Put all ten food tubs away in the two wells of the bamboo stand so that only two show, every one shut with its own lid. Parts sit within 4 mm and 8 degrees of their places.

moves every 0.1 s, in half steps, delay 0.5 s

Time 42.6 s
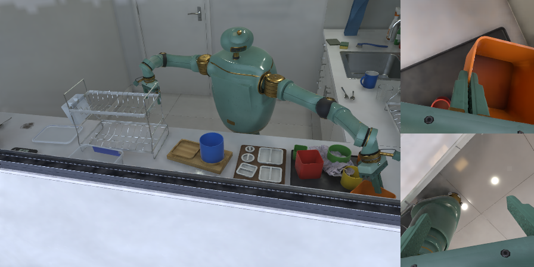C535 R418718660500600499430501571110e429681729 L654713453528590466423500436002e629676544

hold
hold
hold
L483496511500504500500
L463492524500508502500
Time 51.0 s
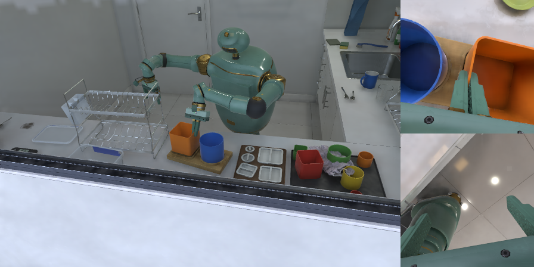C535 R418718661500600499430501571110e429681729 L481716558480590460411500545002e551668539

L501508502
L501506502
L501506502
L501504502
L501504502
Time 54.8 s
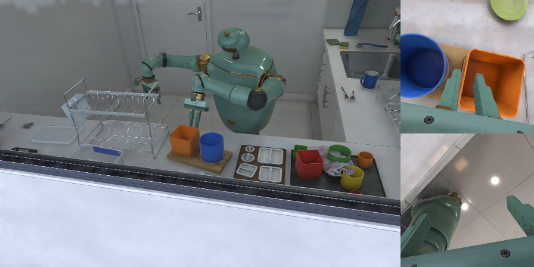C535 R418718661500600499430501571110e429681729 L481702558480589460411500545020e552659541

E570491
hold
hold
hold
hold
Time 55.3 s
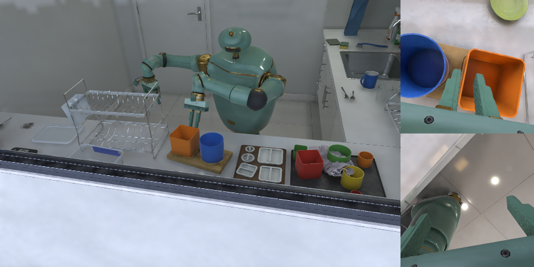C535 R418718661500600499430501571110e429681729 L481702558480589460411500545020e552659541

hold
hold
hold
L518498488500498500540
L536496472500496500540
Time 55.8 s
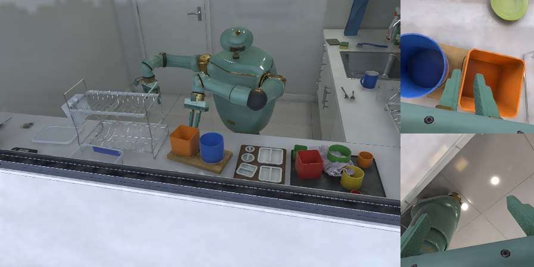C535 R418718661500600499430501571110e429681729 L481702558480589460411500545020e552659541

L558496454502494500540e562508472
L572498440502494500540e580516468
L580500434500492500540e590518470
L580500434500492498540e592516476
L580502434500492498540e594518482
L578502436500492498517e588520490
L580498436500490498500e588518496
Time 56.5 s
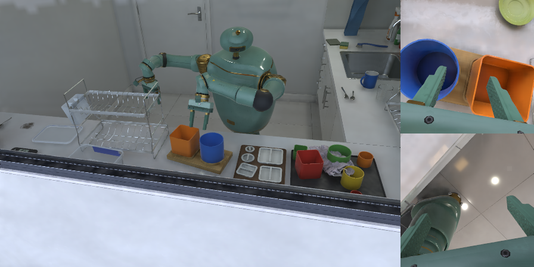C535 R418718661500600499430501571110e429681729 L488702552481590460409500542060e560659537

L580498438500490498500e586516502
L578498438502492498500e586522506
L580496436502492500500
L580498434500490500500
L578498434500490498500
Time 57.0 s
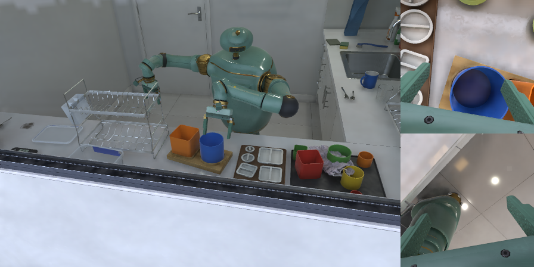C535 R418718660500600499430501571110e430681729 L512702533484590459406500535104e590666532

L576500436500492498500
L574500436500492500500
L570508432500492500500
L566516426
L566520424498494498500
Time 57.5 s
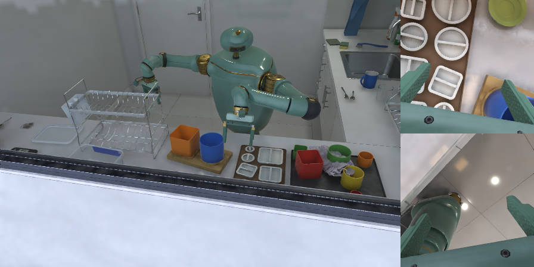C535 R418718660500600499430501571110e429681729 L532702517487590459404499528104e609671534

L566520424498494500500
L562516424498494500500
L560514422498494500500
L558516422500494500500
L560516424500494500500
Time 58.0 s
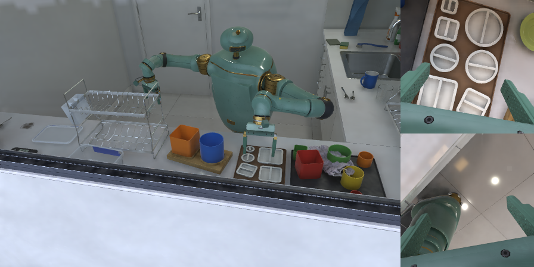C535 R418718661500600499430501571110e429681729 L554704496491591459402500522104e626676542

L562518424498494500500
L562518426498494500500
L560518428498494500500
L560518426498494500500
L558518426
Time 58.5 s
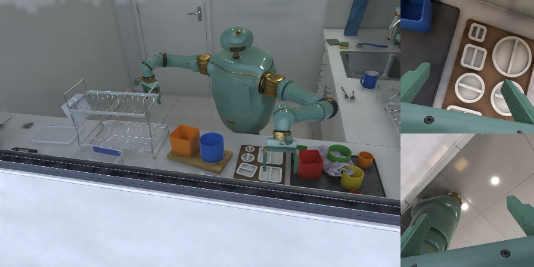C535 R418718661500600499430501571110e429681729 L571709475493591459401500516104e629677544

L552516432498496500500
L544512442498494500500
L534510454e464494482
L524506468
L514500480498498500500
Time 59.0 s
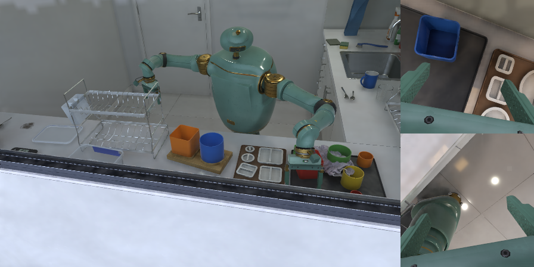C535 R418718661500600499430501571110e429681729 L589715454496591459401500511104e624678541

L506498490
hold
hold
hold
hold
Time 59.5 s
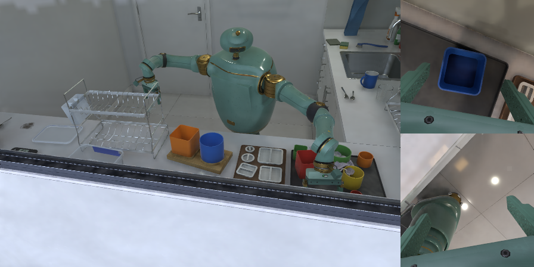C535 R418718660500600499430501571110e429681729 L599718442497591459400500508104e617678537

L498510500
L498522500
L498536500
L500546500498500500500
L500548500
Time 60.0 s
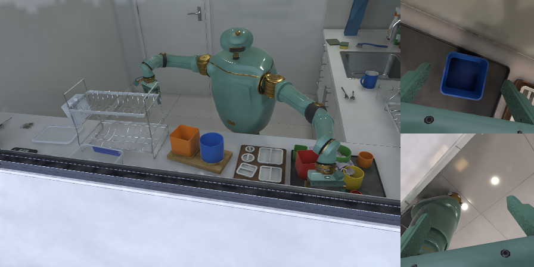C535 R418718660500600499430501571110e429681729 L600718441497591458400500508104e615678536

L500544500
L500534500500500500500
L500528500
L502520500
L502512502
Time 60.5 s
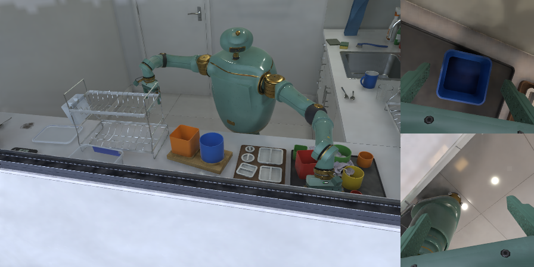C535 R418718660500600499430501571110e429681729 L599727441497590457400500508104e616681537

L500506502
hold
hold
hold
L500498500500500500495
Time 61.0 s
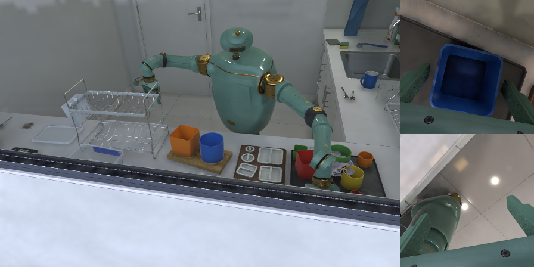C535 R418718660500600499430501571110e429681729 L600735440497590457400500507104e616684537

hold
L500498500500500500495
hold
L500498502500500500495
hold
